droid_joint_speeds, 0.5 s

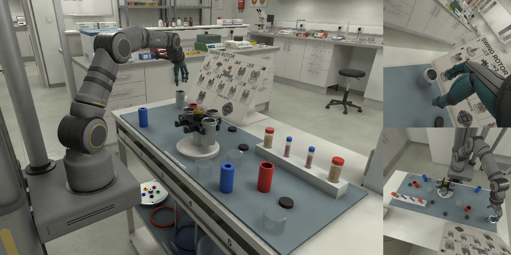R joints -31 30 -5 69 5 45 -6, 559 287 154, 1 -2 -100, 85 52 0, 59, tips 12 4 105, 18 75 105, 4 75 106. Torso joints 502. Base. Camera -64 -711 462, 51 75 -42, 83 -56 1

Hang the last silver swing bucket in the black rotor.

[0.17, 0.47, 0.29, -0.63, 0.17, 0.24, -0.58, 0.27, 0.000, 0.000, 0.000, 0.000, 0.000, 0.000, 0.000, 0.000, 0.000, 0.000, 0.000, 0.000, 0.000]
